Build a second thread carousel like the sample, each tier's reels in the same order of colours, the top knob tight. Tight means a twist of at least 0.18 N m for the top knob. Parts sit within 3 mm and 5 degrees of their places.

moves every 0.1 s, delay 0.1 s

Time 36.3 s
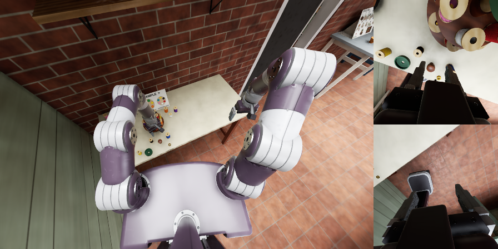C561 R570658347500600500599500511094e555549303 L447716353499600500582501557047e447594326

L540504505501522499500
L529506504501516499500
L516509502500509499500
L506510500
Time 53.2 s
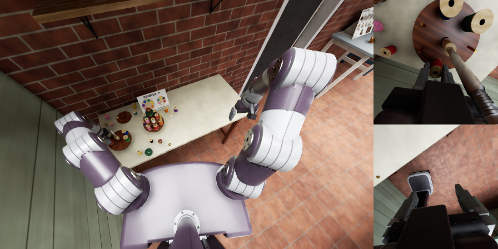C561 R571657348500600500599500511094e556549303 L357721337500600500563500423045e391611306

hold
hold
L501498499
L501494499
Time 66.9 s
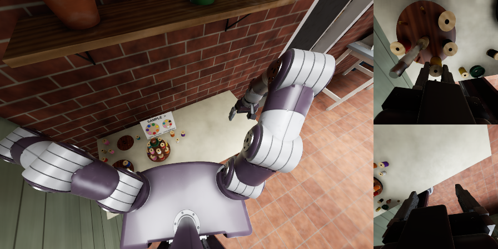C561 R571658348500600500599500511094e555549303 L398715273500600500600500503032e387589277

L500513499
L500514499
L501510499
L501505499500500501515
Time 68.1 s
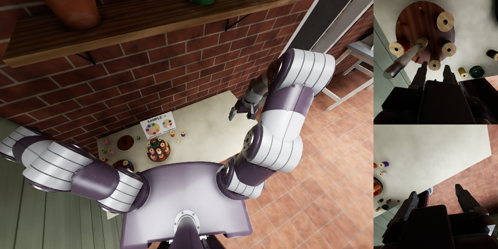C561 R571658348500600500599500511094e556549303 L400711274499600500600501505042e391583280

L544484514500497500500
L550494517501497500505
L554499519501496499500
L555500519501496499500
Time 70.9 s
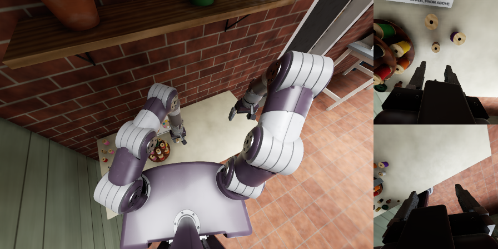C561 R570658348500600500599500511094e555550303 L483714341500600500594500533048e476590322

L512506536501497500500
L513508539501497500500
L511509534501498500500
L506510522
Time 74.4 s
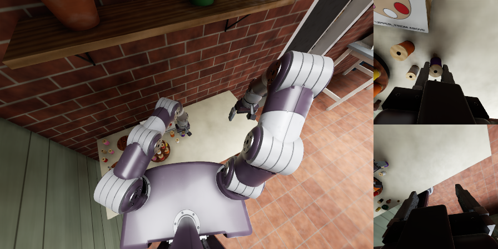C561 R570658348500600500599500511094e555550302 L489729359500600500592500538032e476611326

L499476499
L500470499
L500474499
L499482498
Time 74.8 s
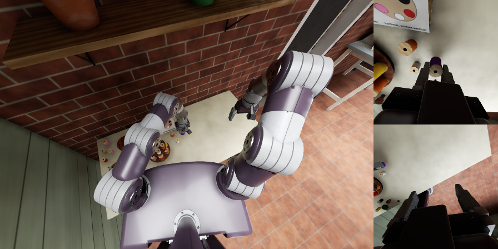C561 R570658348500600500599500511094e555550302 L489719359500600501592499538032e476601326

L499490499
hold
hold
hold
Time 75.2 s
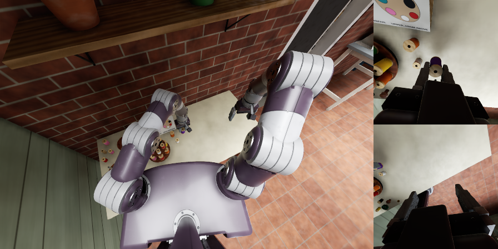C561 R570658348500600500599500511094e555550302 L489716359500600500593500538032e476599325

L494497498
L488495498
L478492497500499500500
L468489496500498501500
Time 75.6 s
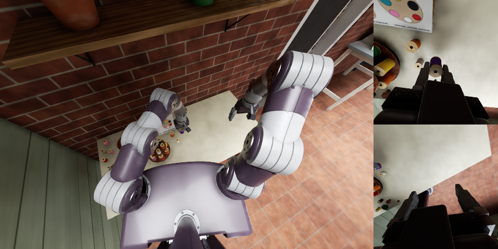C561 R570658348500600500599500511094e555550302 L485715359500600500592500538032e472596326

L457486495500497501500
L451484494500497500500
L447482493500497500500
L445482493500497501500
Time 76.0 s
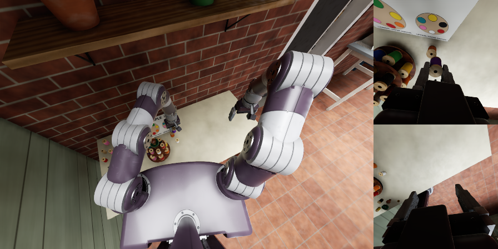C561 R570658348500600500599500511094e555550302 L467709357501600501591499542032e459588326

L444482492499497501500
L445484490499497501500
L446485486499496501500
L446486482499496501500
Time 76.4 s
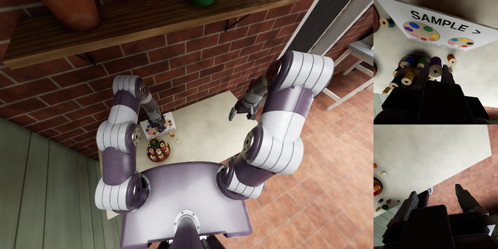C561 R570658348500600500599500511094e555550302 L441701352500600501588499547032e443580324

L446490478499497500500
L447495473498497500500
L449498467497496500500
L453500462497496500500
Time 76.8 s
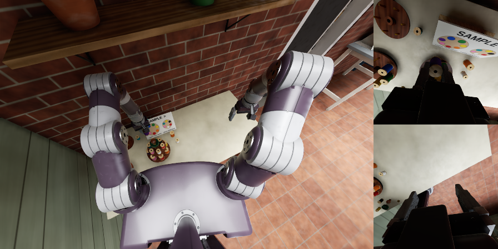C561 R571658348500600500599500511094e555550302 L419699341501600498586500551032e426576318

L458503460497497499500
L462507457496497498500
L464509455496497498500
L466510453497497498500
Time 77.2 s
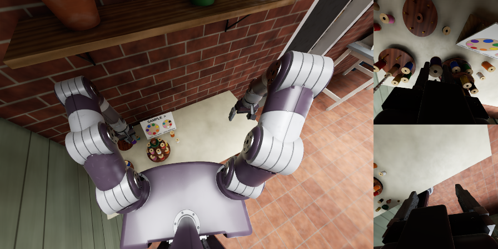C561 R571658348500600500599500511094e555550303 L403702323505600494583499555032e410577311

L467509453500496500500
L467508455502497502500
L471506463503497504500
L477505472504498505500
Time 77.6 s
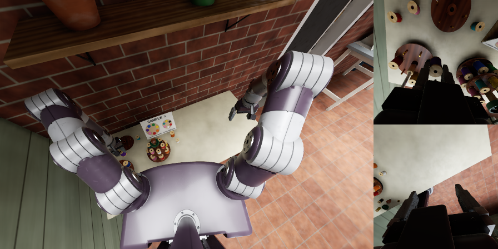C561 R571658348500600500599500511094e556550303 L391705307505600497581498559032e396579299

L486506483503499504500
Re500499500 L494507492502500502500e496508492
Re500499500 L498505498501500501500e501506495
hold
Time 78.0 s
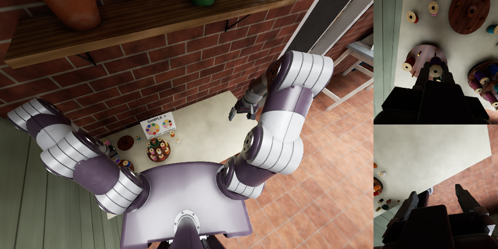C561 R571658348500600500599500511094e556550303 L385708301500600500580500560032e393581295

hold
hold
hold
hold
hold
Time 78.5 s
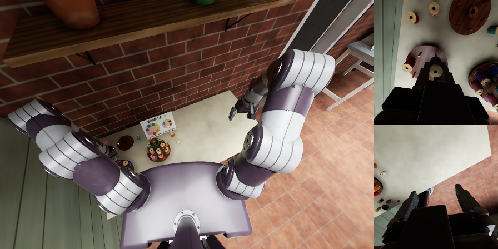C561 R571658348500600500599500511094e555549303 L385708301500600500580500560032e393581295

L501499500
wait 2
L501499499
hold
Re500499500 L500504499e503506497
Re500499500 L500512499e502513497
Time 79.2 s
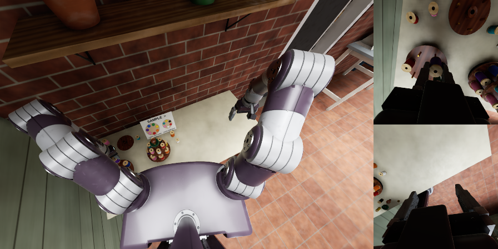C561 R571657348500600500599500511094e556549303 L385708301500600500580500560032e394582295

Re500499500 L500513499e500514499
L499508499
L499505499
L501505499
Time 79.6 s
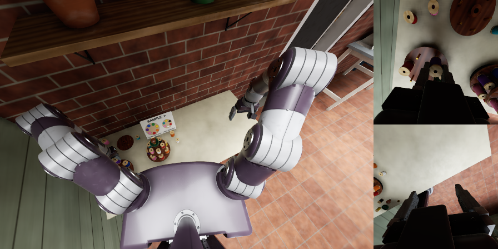C561 R571657348500600500599500511094e556548303 L385712301500600500580500560032e393586294

L501503500
hold
hold
L500504499
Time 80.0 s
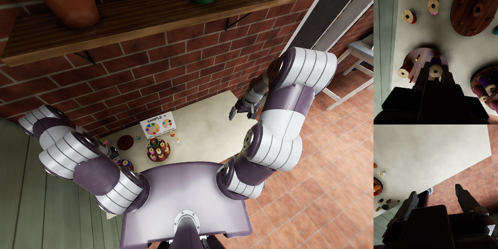C561 R571657348500600500599500511094e556548303 L385713301500600500580500560032e393587295

Re500499500 L500509499e501511498
Re500499501 L500513499e501514498
Re500499501 L500513499e500514499
L500509499
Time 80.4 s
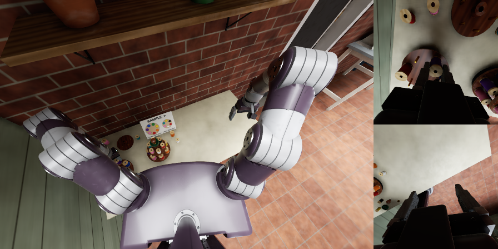C561 R571657348500600500599500511094e556548303 L385718301500600500580500560032e393592294

L500505499501500500514
L500502499501500500510
hold
hold
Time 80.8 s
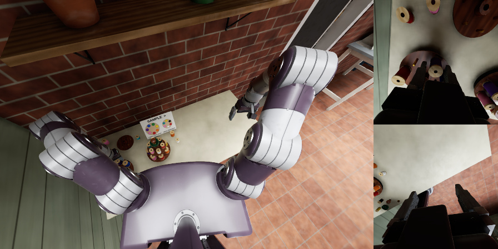C561 R571657348500600500599500511094e556548303 L385720301500600500580500560042e394594294

L501498499500500500500
L501493499
Re500500499 L502487500e499488503
Re500502500 L504478503500500499500e500479506
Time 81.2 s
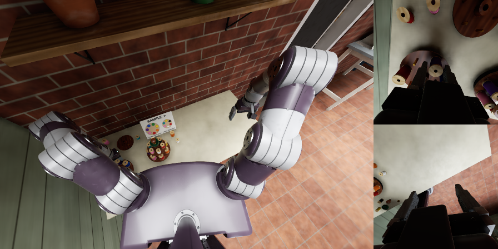C561 R571657348500600500599500511094e556548303 L385717301500600500580500560042e394591294

Re500502500 L509473506498501498500e506474508
L518475518497503497500
L528480530495504496505
L534484538497505497500
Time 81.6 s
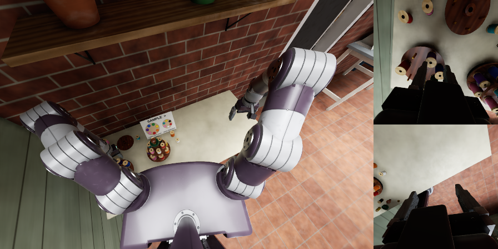C561 R571657348500600500599500511094e556549303 L390708307503600497582499558042e400582301

L536486540499506500500
L539489540501506501500
L542491538502506501500
L544495537503506501500
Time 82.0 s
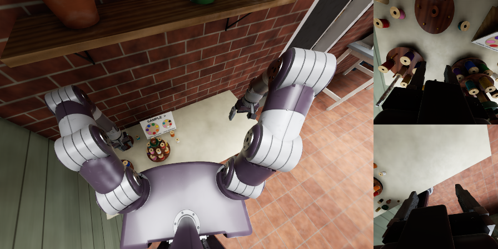C561 R571657348500600500599500511094e555549303 L408703326502600495587501550047e416578311

L546499535504506501505
L549504532503506500500
L550507529503506500500
L551510526502506500497
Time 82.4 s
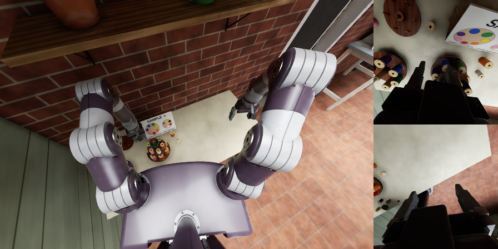C561 R570657348500600500599500511094e555549303 L428704340499600499591501542052e433581319

L552512524502506499500
L552514522501506499500
L552515521501505499500
L551514520501505499500
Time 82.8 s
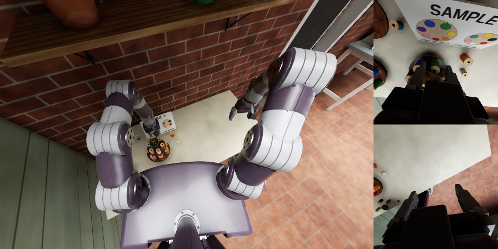C561 R570657348500600500599500511094e555549303 L449710350499600500594501535049e449588324

L548513520501506499500
L539513516501505499500
L529513512501503499500
L517513506
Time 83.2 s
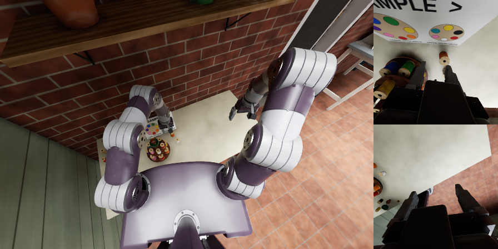C561 R570657348500600500599500511094e555549303 L465715357499600500596501529049e461596326

L507512501
L501508499
hold
hold
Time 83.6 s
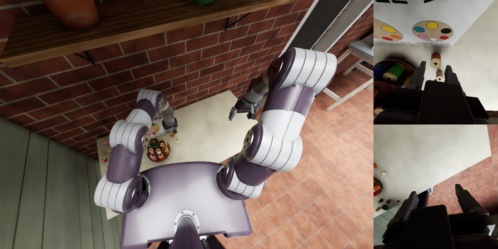C561 R570657348500600500599500511094e555549303 L468720358499600500596500528049e462600326

hold
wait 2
L498499499
hold
hold
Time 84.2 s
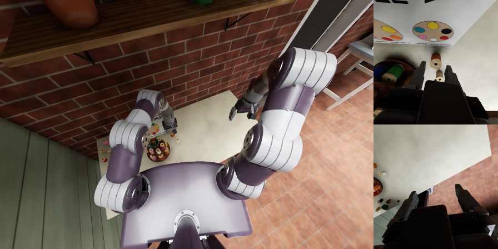C561 R570657348500600500599500511094e555549303 L468720358500600501596500528049e462600327

hold
L500503499
L500509499
L500515499
L500519499
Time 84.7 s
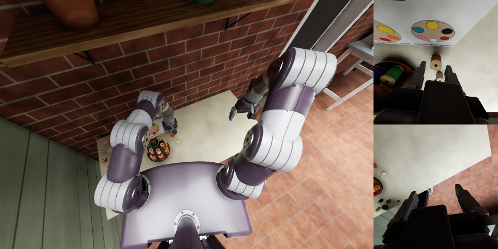C561 R570657348500600500599500511094e555549303 L468723358500600500596500528049e462604327

L500517498
L500511498
L499505499
hold
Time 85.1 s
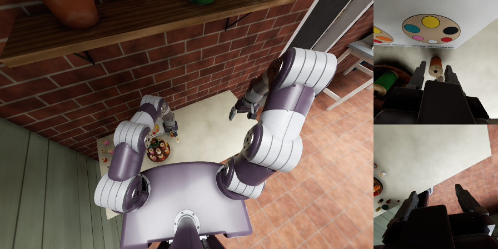C561 R570657348500600500599500511094e555549303 L468729358500600500596500528049e462609327

hold
L500499499500500500481
hold
L499500499
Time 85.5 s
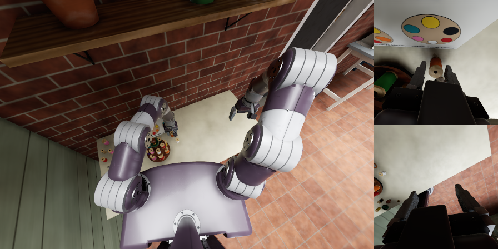C561 R570657348500600500599500511094e555549303 L468729358500600500596500528031e462609327

hold
hold
L499500499500500500490
hold
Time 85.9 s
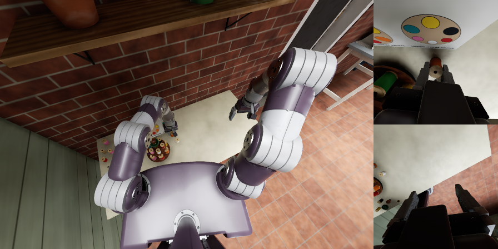C561 R570657348500600500599500511094e555549303 L468729358500600500596500528031e462609328

L499499499
L500494499
L500487499
L500476498
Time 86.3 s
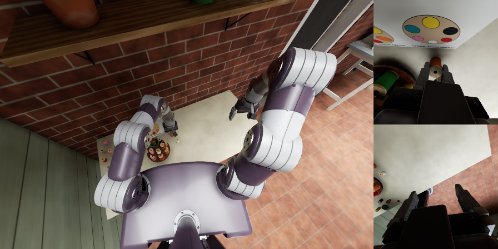C561 R570657348500600500599500511094e555549302 L468726358500600501596500528031e462607327

L500469497
L500473498
L500482499
L499491500
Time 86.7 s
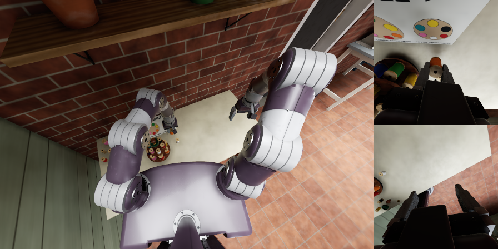C561 R570657348500600500599500511094e555549303 L468716358500600501596500528031e462597326

hold
hold
L500499499
hold
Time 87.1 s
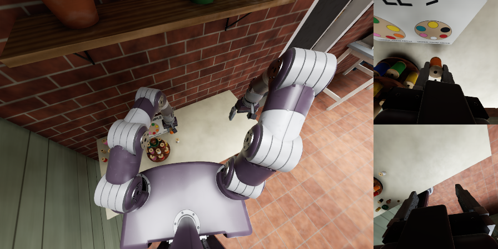C561 R570657348500600500599500511094e555549303 L468716358500600500596500528031e462597326

hold
L499493499
L499486500
L499476499
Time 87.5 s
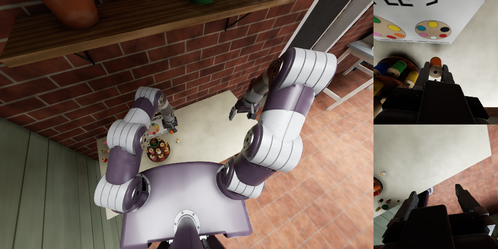C561 R570657348500600500599500511094e555549303 L468712358500600501596500528031e462594325

L499466498
L498454497
L495446494
L487446487499501500500
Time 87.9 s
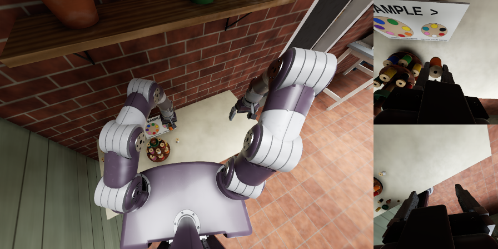C561 R570657347500600500599500511094e555549303 L467695357500600501596500528031e460578320

L479451480
L471460472499501500500
L465468467
L462474462499501501500
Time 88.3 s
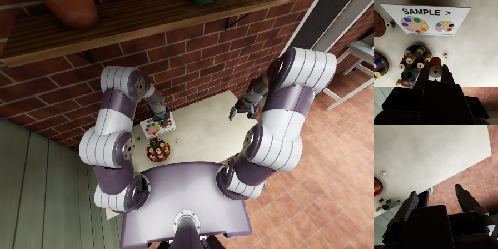C561 R570657348500600500599500511094e555549303 L456677347500600502596499527031e453561308

L462477460499502501500
L462479459
L462482457498502500500
L460487457
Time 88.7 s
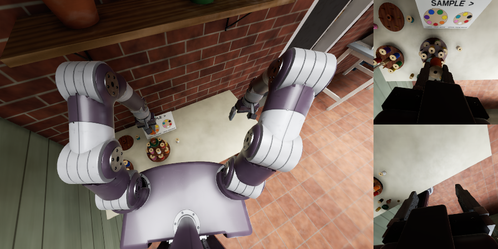C561 R570657348500600500599500511094e555549303 L439668328501600501597499523031e443550295

L458491457499501501500
L458497457499501501500
L459503457498502501500
L460508457497502501500
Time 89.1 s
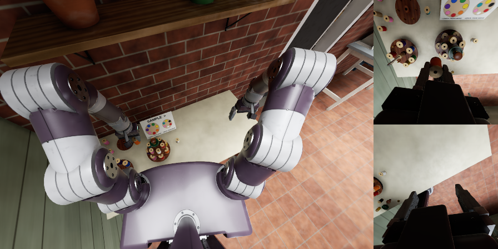C561 R570657348500600500599500511094e555549303 L422667310501600500598499521031e434546285

L461512458497502500500
L461516460497502499500
L462520460497501498500
L462523459497501497500
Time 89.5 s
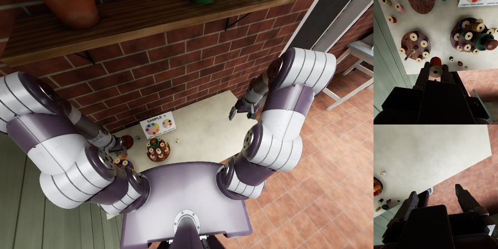C561 R570657348500600500599500511094e555549303 L406675293505600497598495519031e420550281

L462525459498502497500
L463527460499502498500
L465529462500501500500
L469536467502501504500
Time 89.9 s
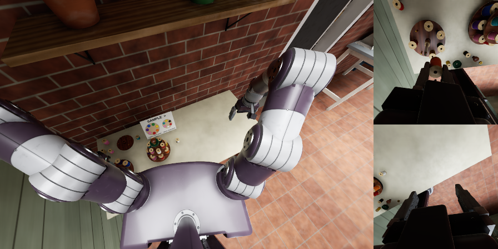C561 R571657348500600500599500511094e556549303 L390687277508600498598492517031e402560274

L474542474503501508500
Re500499500 L483542482502501507500e484539488
Re500498500 L492537489501500505500e498537491
L499527495
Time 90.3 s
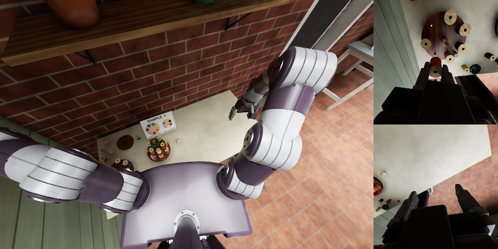C561 R571656348500600500599500511094e556547304 L384703271501600500599499516031e394575268

L501517498500500502500
L501508499
hold
hold
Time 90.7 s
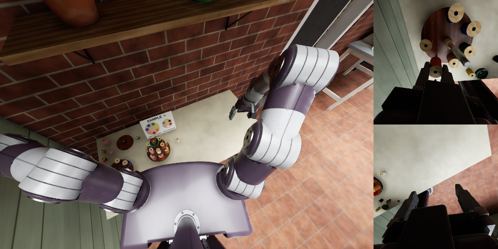C561 R571656348500600500599500511094e556547304 L384706271500600500599500516031e393580268

hold
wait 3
L501500500
hold
hold
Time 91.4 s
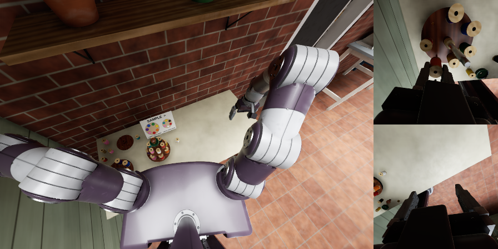C561 R571656348500600500599500511094e556547304 L384707271500600500599500516031e393580268

hold
L501507499
L501514500
L501512500
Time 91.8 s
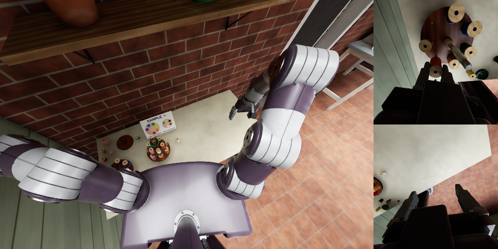C561 R571656348500600500599500511094e556547304 L385711271500600500599500516031e393583269

L501506500
L501503500
L500503500
L500502500
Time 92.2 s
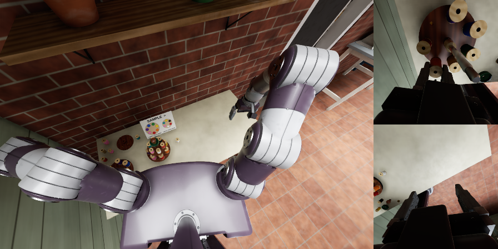C561 R571656348500600500599500511094e556547304 L384713271500600500599500516031e393586269

hold
hold
L501504499
L501510499
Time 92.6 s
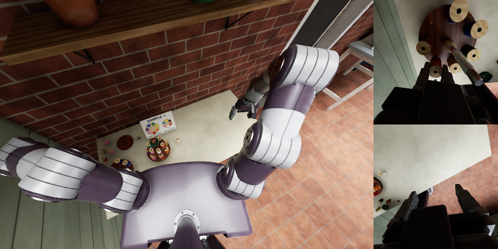C561 R571656348500600500599500511094e556547304 L385713271500600500599500516031e393587269

L500513500
L500513500
L501510500
L501506500501500500515
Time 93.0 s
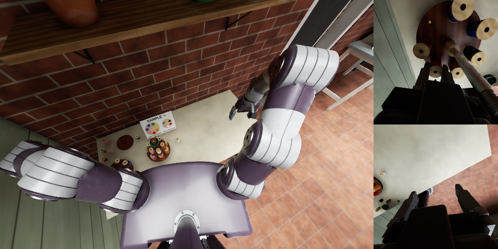C561 R571656348500600500599500511094e556547304 L385720271500600500599500516031e394593269

L501502500501500500510
hold
hold
hold
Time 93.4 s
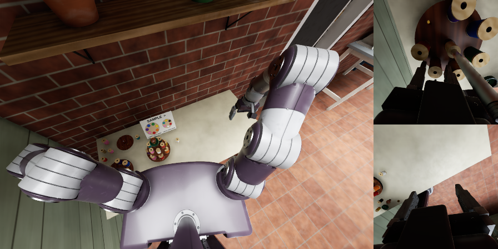C561 R570656348500600500599500511094e555547304 L385720271500600501599500516046e396594268

hold
L500498499
L500494499
L501489499
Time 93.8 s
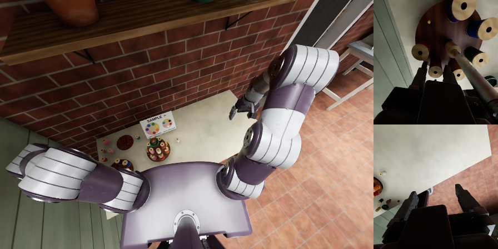C561 R571656348500600500599500511094e556547304 L385718271500600501599500516041e397593267

Re500501500 L499479500e495479503
Re500502500 L494471502500500500503e491471504
Re500502499 L482470508500499500500e489473506
L469474515500498500503e492481508
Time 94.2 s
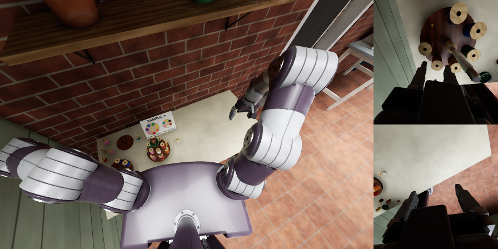C561 R570656348500600500599500511094e555548303 L379707274499600501599501517047e394583269

L462480523500498499500e494491511
L460486530500497499500e494499515
L465493538500497500500e492507521
L471500544500497501500
